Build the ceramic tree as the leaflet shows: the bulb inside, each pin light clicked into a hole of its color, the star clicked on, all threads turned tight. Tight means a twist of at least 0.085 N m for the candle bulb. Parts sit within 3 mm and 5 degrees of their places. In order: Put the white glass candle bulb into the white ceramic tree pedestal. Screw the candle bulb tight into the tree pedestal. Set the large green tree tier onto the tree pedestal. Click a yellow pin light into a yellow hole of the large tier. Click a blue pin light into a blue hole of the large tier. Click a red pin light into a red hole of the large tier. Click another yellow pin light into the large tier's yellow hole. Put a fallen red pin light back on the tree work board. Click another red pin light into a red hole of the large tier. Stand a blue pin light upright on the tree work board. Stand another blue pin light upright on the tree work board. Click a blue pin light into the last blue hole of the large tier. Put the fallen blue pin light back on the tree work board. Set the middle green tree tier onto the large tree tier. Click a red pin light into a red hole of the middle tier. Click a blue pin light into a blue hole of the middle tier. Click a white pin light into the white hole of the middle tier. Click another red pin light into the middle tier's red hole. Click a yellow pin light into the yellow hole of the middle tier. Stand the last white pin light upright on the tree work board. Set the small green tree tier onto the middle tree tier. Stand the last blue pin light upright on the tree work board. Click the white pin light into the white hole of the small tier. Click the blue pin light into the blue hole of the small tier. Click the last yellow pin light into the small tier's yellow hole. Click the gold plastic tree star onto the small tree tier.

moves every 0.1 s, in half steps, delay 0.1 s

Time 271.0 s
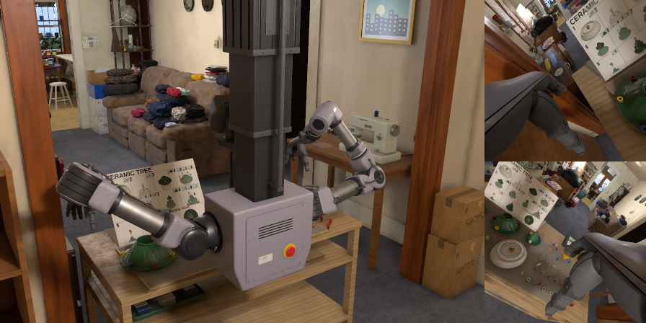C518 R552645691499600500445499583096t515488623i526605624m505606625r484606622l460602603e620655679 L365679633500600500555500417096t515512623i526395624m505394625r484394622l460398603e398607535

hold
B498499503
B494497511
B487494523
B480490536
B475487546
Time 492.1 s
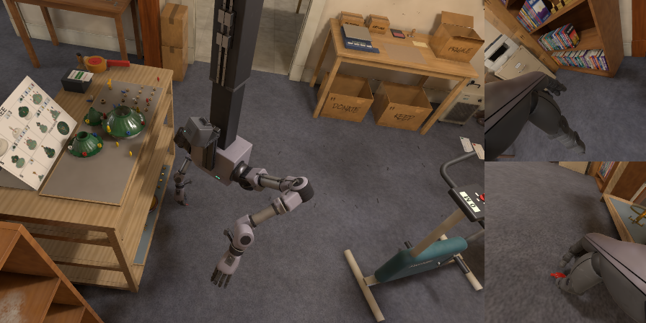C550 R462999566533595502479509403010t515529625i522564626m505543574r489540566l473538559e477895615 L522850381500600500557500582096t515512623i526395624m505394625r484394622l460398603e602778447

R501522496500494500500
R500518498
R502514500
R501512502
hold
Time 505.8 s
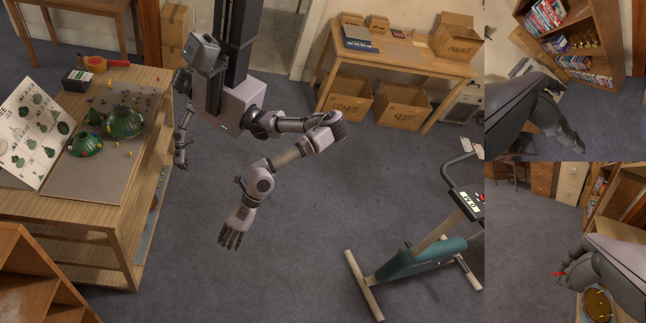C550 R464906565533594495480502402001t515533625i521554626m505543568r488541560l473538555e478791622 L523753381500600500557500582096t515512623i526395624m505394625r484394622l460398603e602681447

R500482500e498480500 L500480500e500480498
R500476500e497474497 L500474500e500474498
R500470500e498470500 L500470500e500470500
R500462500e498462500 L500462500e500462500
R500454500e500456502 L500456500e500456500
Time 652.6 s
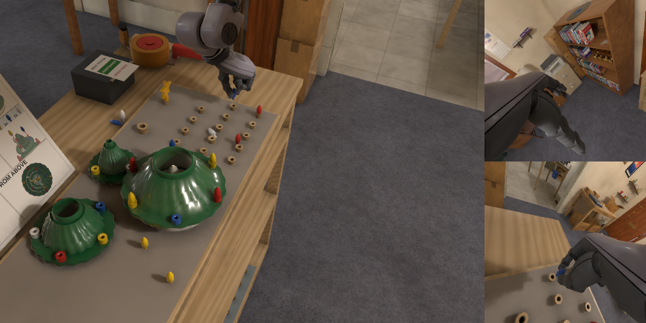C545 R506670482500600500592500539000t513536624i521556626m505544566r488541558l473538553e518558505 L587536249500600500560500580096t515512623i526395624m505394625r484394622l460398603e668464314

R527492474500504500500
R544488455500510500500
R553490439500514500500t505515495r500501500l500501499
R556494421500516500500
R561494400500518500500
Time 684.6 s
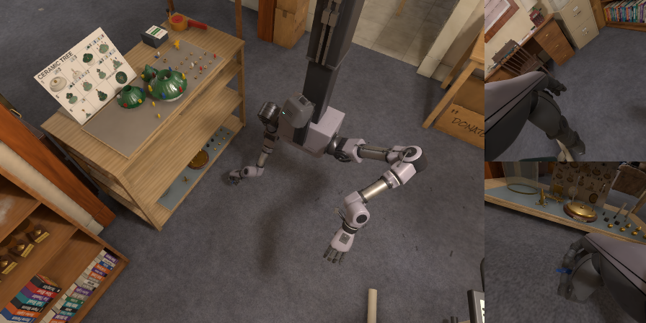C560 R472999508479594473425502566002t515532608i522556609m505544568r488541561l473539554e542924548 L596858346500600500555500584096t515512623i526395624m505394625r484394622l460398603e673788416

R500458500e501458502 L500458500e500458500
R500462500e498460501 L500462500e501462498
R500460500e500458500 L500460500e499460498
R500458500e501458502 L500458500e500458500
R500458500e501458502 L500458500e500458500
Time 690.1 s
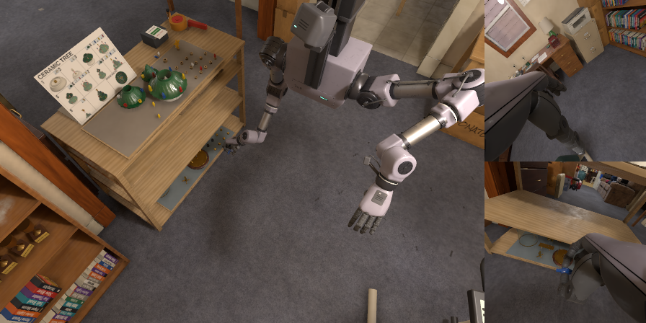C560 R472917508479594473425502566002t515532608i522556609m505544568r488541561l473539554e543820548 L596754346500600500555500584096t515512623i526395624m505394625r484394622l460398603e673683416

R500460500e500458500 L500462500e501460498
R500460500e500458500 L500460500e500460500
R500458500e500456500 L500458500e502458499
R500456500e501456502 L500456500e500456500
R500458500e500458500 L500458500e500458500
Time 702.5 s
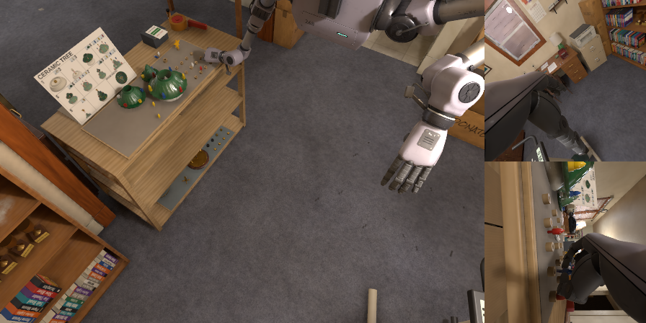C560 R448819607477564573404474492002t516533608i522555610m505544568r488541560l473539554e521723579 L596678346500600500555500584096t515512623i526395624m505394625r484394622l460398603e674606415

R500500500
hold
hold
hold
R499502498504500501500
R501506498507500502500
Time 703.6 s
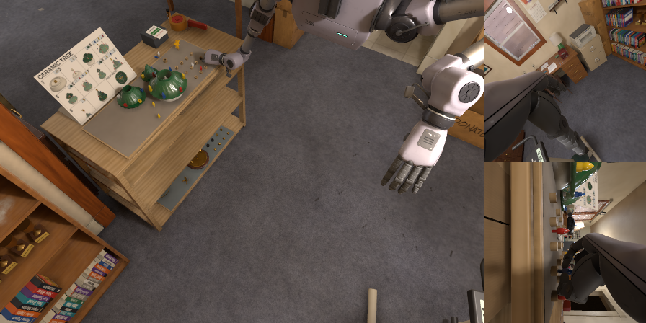C560 R448820607476558578404474490002t516533608i522555610m505544568r488541560l473539554e520727575 L596678346500600500555500584096t515512623i526395624m505394625r484394622l460398603e674606415

R500502500502500499500
hold
hold
R502502499
R502502499501500502500
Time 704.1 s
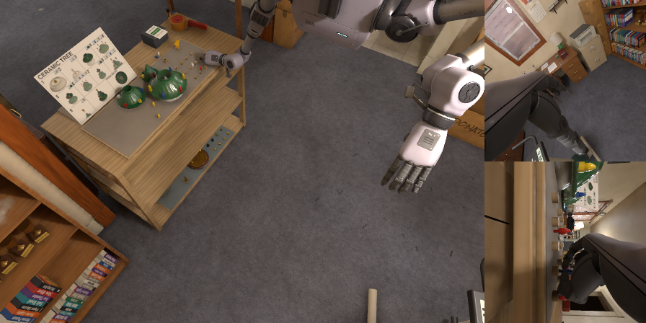C560 R448821606476558578404474490002t516533608i522555610m505544568r488541560l473539554e520727574 L596678346500600500555500584096t515512623i526395624m505394625r484394622l460398603e674606415

R500504500502500501500
hold
R500502500502500501500
R500502500
R499502498502500499500
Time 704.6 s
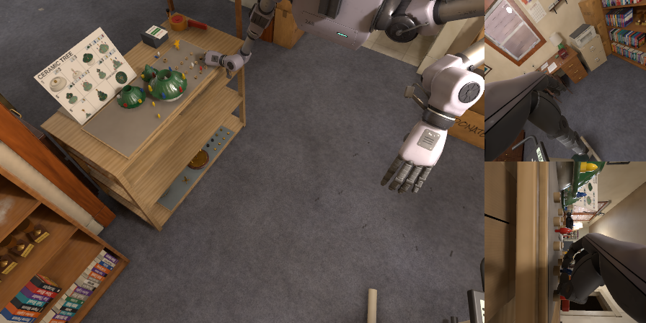C560 R448822606476556579404473489002t516533608i522555610m505544568r488541560l473539554e520729572 L596678346500600500555500584096t515512623i526395624m505394625r484394622l460398603e674606415

hold
R500500500
hold
Rt501502499i500498499
Rt500501500i500499500
Rt500499500i500501500
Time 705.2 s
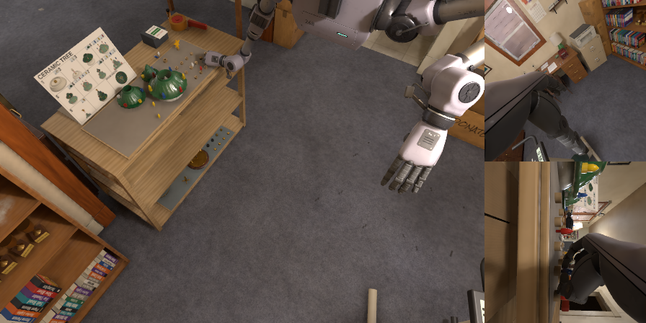C560 R448822606476555580404474489002t516533608i522555610m505544568r488541560l473539554e520729572 L596678346500600500555500584096t515512623i526395624m505394625r484394622l460398603e674606415

hold
Rt500499500
Rt500499500i500501500
Rt500496500i500503500
Rt500493500i501509500m500500502r500500502l500500501
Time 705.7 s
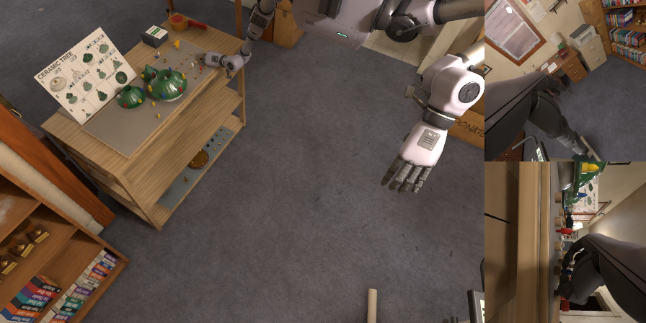C560 R448822606476555580404474489005t516531608i522557610m505544568r488541560l473539554e520729572 L596678346500600500555500584096t515512623i526395624m505394625r484394622l460398603e674606415

Rt500492501i501510500m500500504r500499504l500499503
Rt500496500m500500505r500499505l500499504
Rt500499500
Rt500501500m500500502r500500502l500500502
R500498500r500500501
R500490500m500500501r500500501l500500501
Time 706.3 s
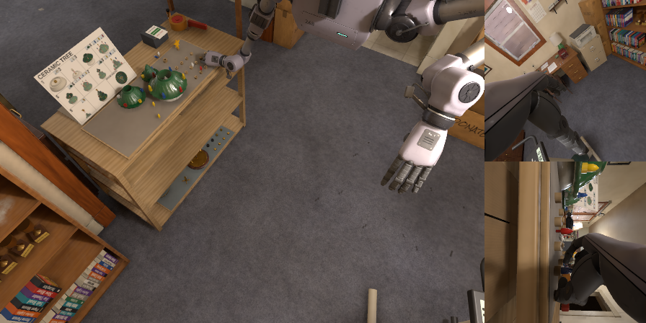C560 R448822606476555580404474489016t516524608i523567610m505544573r489540565l473538559e520729572 L596678346500600500555500584096t515512623i526395624m505394625r484394622l460398603e674606415

R502480501
R501470502496498499500
R501464502491500498500
R497462505484500496500
R495464505478500494500
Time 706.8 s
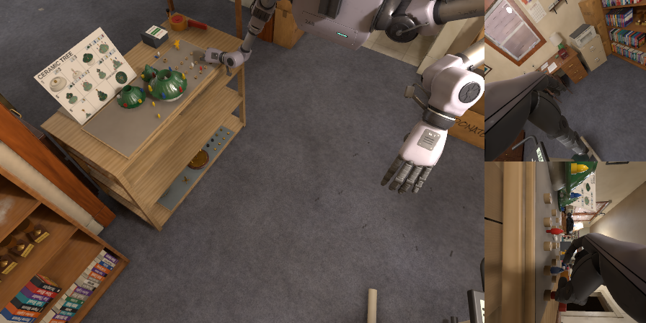C560 R448815607476559577404474490016t516525609i523567610m505544574r489540566l473538559e522720583 L596678346500600500555500584096t515512623i526395624m505394625r484394622l460398603e674606415

R495462505473500493500
R497464505473500493500
R501480502484500494500
hold
R499500498
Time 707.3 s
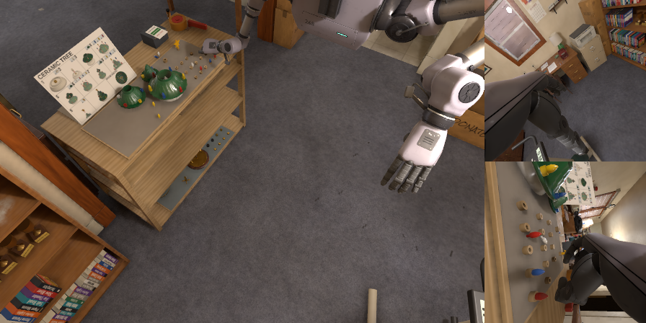C560 R448808607480574564402479495016t516525609i523567610m505544574r489540566l473538559e520708593 L596678346500600500555500584096t515512623i526395624m505394625r484394622l460398603e674606415

hold
R499496498t500499500i500502500
R499484490t500495500i501505500
R496472478t500492500i501508499
R494474456t500489503i501510503
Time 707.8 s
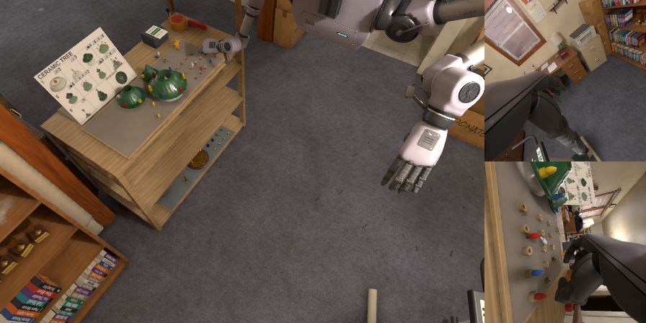C560 R448807606480574565402479495018t516524609i523569610m505544574r489540566l473538559e519707594 L597678346500600500555500584096t515512623i526395624m505394625r484394622l460398603e674606415

R492484432t500490506i501511507
R490494409t500492507i501509508
R490498399
R493500403t500497503
R491500413
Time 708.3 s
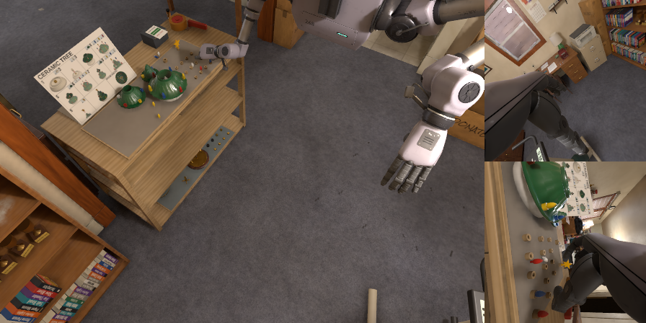C560 R445803585480574565402479495039t516510616i524584618m505544574r489540566l473538559e520712590 L596678346500600500555500584096t515512623i526395624m505394625r484394622l460398603e674606415

R490500430
R491500444
R496500468
hold
hold
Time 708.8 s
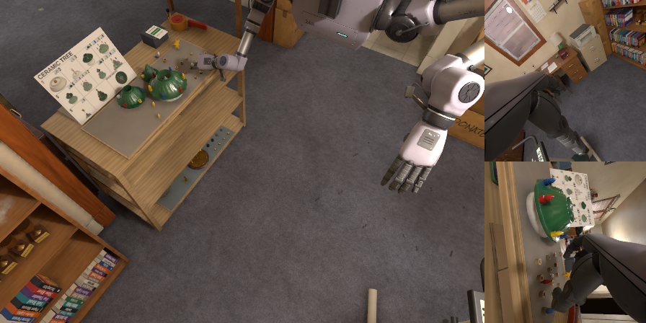C560 R444803571480574565402479495040t516509617i524584618m505544574r489540566l473538559e521718584 L596678346500600500555500584096t515512623i526395624m505394625r484394622l460398603e674606415

hold
R500500500 B500499500
B502493496
B505483490
B509471483
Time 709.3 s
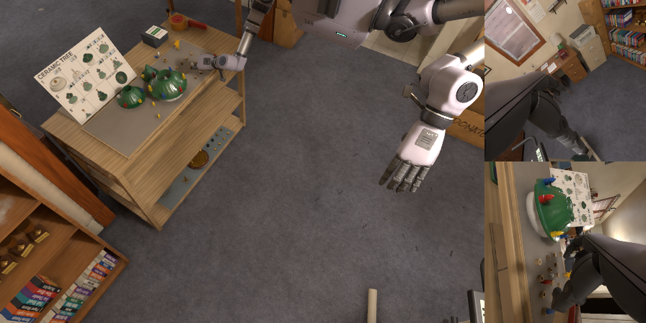C560 R443803572481574565402479495041t516509617i524584618m505544574r489540566l473538559e520718585 L594677346500600500556500583096t515512623i526395624m505394625r484394622l460398603e672606415

B512460477
B515449471
B517442467
B518437465
B518436464
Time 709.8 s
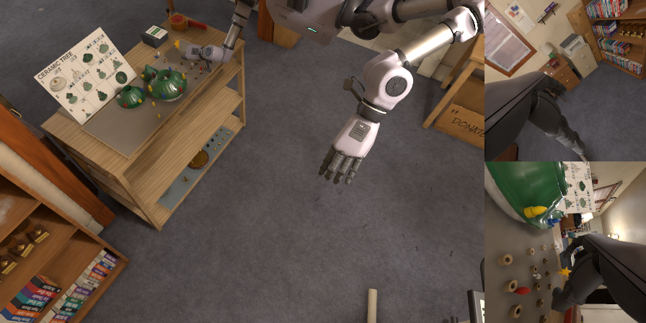C560 R424803596488574567403478506041t516509617i524584618m505544574r489540566l473538559e502718601 L549678355500600500564500577096t515512623i526395624m505394625r484394622l460398603e634605415

B518436464
B517439465
B516445468
B513453473
B511462478
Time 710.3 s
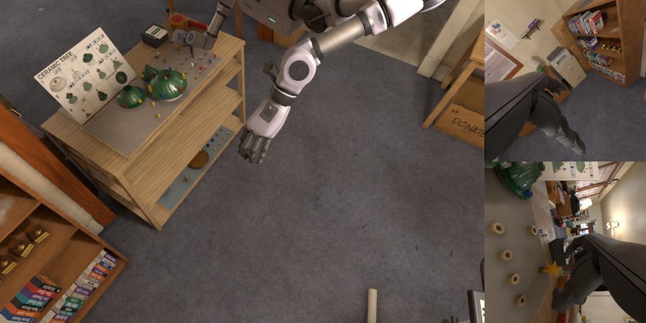C560 R408803623495574567404479517041t516509617i524584618m505544574r489540566l473538559e488718617 L506678369500600500572500569096t515512623i526395624m505394625r484394622l460398603e600605419

B508474485
B505486492
hold
hold
hold
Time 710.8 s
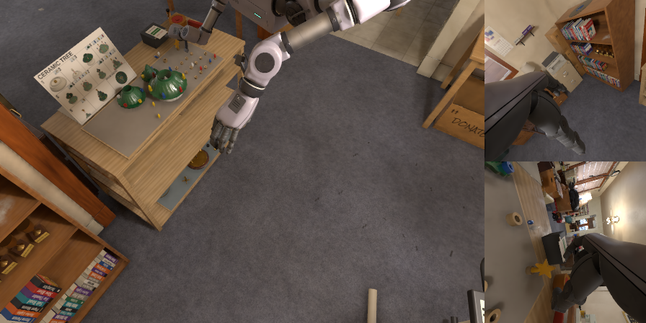C560 R403803632498574568404479521040t516509617i524584618m505544574r489540566l473538559e481718625 L492678375500600500575500566096t515512623i526395624m505394625r484394622l460398603e584605422

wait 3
Rt500499501i500501502
Rt500495504i501506505
Rt499488507i501514507
Rt500484505i501514505
Rt500486502i501511502
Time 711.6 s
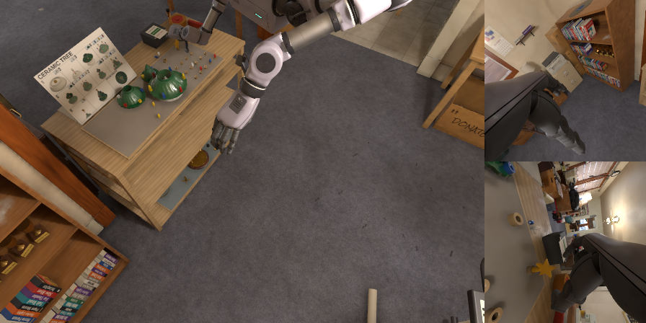C560 R403803632498574568404479520054t515500623i525595625m505544574r489540566l473538559e481718625 L492678375500600500575500566096t515512623i526395624m505394625r484394622l460398603e584606421

Ri501507500
Rt500495499
hold
hold
hold
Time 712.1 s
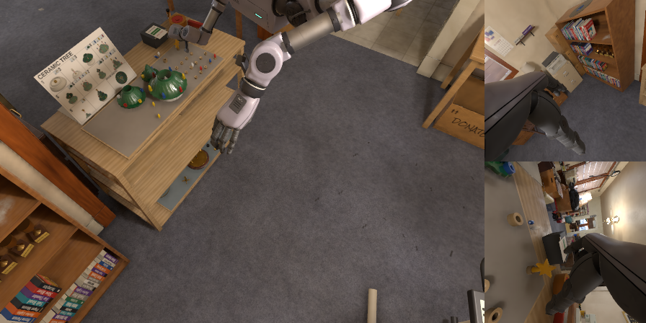C560 R403803632498574568404479520071t515488623i526603625m505544574r489540566l473538559e481718625 L492678375500600500575500566096t515512623i526395624m505394625r484394622l460398603e584606421

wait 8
R493482489496498499500t500509502i500497501
R483468474492498500500t500513502i499493501
R466472451487496499500t500515501i499490500
R453488426483496498500t500513500i499491499
R437496403479494499500t500509500i499492499
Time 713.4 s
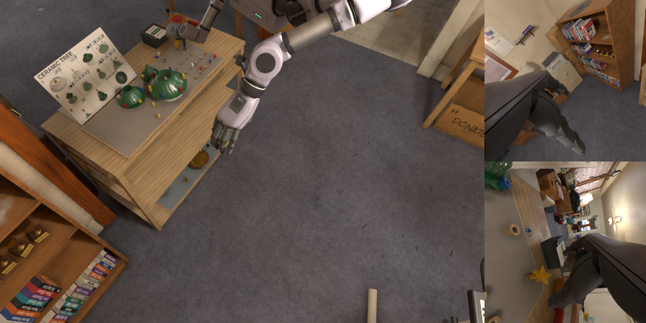C560 R398798624497578562404481520052t515502625i525594626m505544574r489540566l473538559e478718626 L492678375500600500575500566096t515512623i526395624m505394625r484394622l460398603e584606421

R429500395477494500500t500504500i500496500
R427498389475492498500t500502500i500495500
R429496390472492497500t500505500
R431496394475492498500t501516499i499486500m500500498r500500498l500500498
R429498395475492498500t499500500i500498500m500499500r500500501l500499500
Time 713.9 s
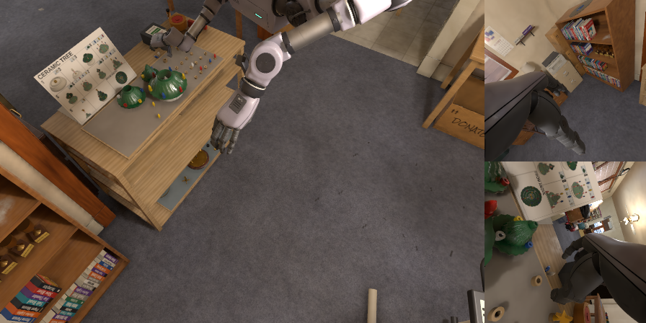C560 R380798596495590544403486518040t515510624i524586626m505544574r489540566l473538559e469729612 L492678375500600500575500566096t515512623i526395624m505394625r484394622l460398603e584606421

R431500394474492497500t500496500r500500501l500500501
R428498393474492497500m500500501l500500501
R429500397474494497500
R429500395474494497500
R428498393474492497500
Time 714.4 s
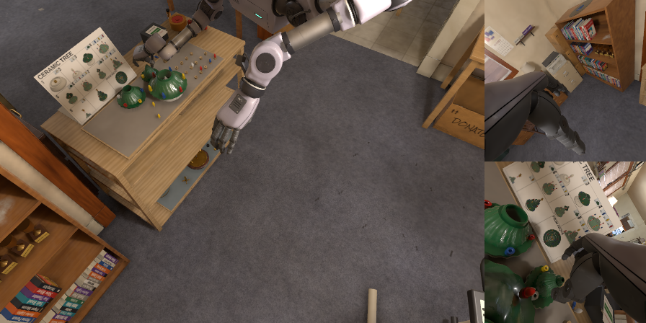C560 R362798568496597522401493514040t515509624i524584626m505544574r489540566l473538560e456737593 L492678375500600500575500566096t515512623i526395624m505394625r484394622l460398603e584606421

R433496396477492498500
R443496412481494497500
R453502424482496496500
R467516447485496498500
R482526470
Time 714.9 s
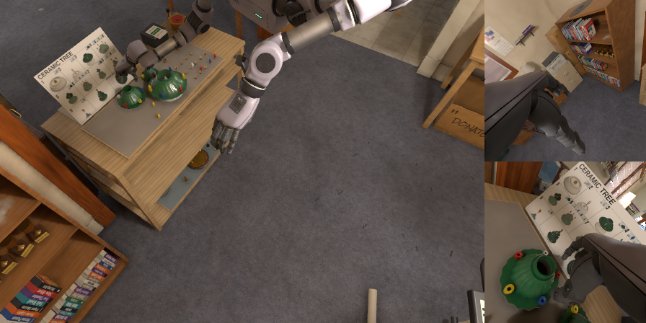C560 R348798545499600505400498510040t515509624i524584626m505544574r489540566l473538560e445738576 L492678375500600500575500566096t515512623i526395624m505394625r484394622l460398603e584606421

R493520487496498499500
R497508495
hold
hold
hold
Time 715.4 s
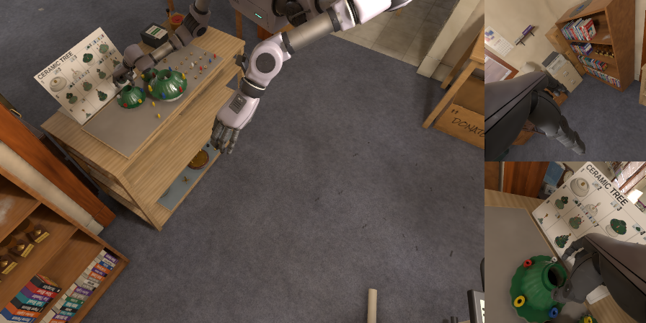C560 R345802541499600501400499508040t515509624i524584626m505544574r489540566l473538560e443738572 L492678375500600500575500566096t515512623i526395624m505394625r484394622l460398603e584606421

hold
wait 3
R501510502
R499520502
R498524501
R498518501
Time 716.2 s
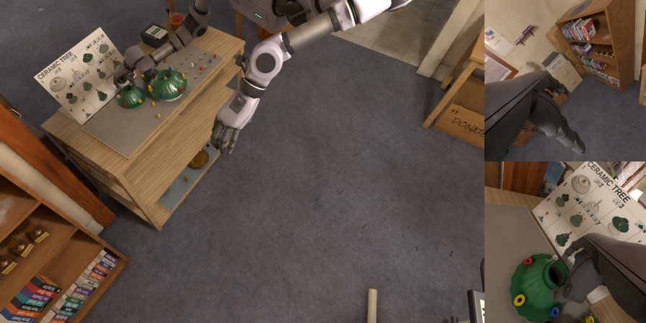C560 R345805541500600501400500508040t515509624i524584626m505544574r489540566l473538560e443738572 L492678375500600500575500566096t515512623i526395624m505394625r484394622l460398603e584606421

hold
R500502500
R499500498
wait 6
Rt500505500i500496500
R501500498t500506500i500495500
Rt500506500i500495500
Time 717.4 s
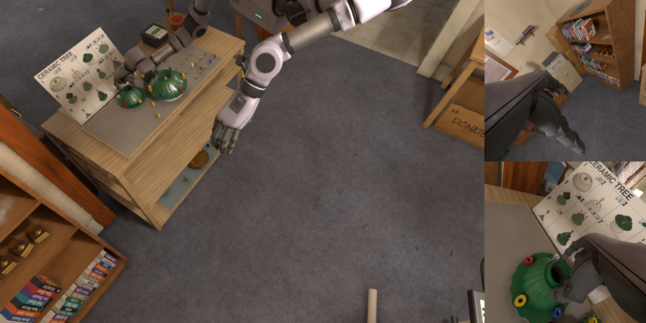C560 R345806541499600501400499508039t515510624i524583626m505544574r489540566l473538560e442738570 L492678375500600500575500566096t515512623i526395624m505394625r484394622l460398603e584606421

Ri500495500
Rt500502500i500495500
Rt500497500i500495500
Ri500495500
Rt500503500i500497500r500500499
Rt500508499i499494499m500500497r500500497l500500498
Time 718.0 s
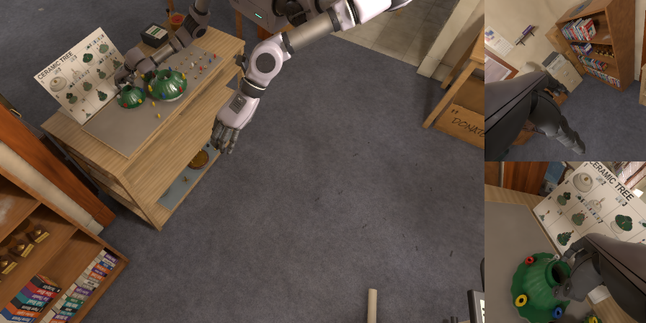C560 R345806541499600501400499508032t515512624i523575626m505544574r489540566l473538560e442738570 L492678375500600500575500566096t515512623i526395624m505394625r484394622l460398603e584606421

hold
Rt500507500i499493499m500500497r500500497l500500497
Rm500500497r500500497
R501504502m500500497l500500498
R501508502t501507499m500500497r500500497l500500498
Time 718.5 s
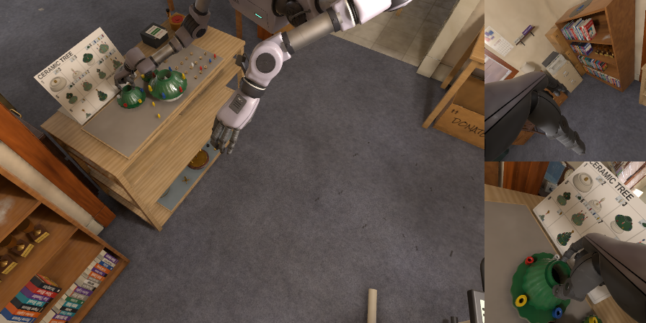C560 R345806541499600501400499508030t515515625i523575626m505544570r489540562l473538556e442738570 L492678375500600500575500566096t515512623i526395624m505394625r484394622l460398603e584606421

R501510502
R502510501500500500500m500500497r500501498l500501498
R502508501
R504504501
R502502501
R502502501
